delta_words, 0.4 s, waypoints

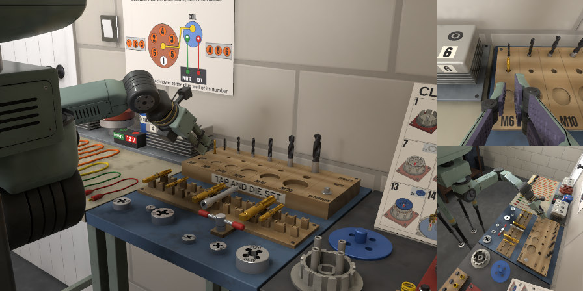R -46 335 1080, 47 64 60, 79 0 -61, 12. Base. Camera 416, 0 30 95, 100 -1 0

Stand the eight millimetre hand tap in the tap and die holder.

R left 13 up 7 near 49 tipnear 22 tipleft 17 B500500500
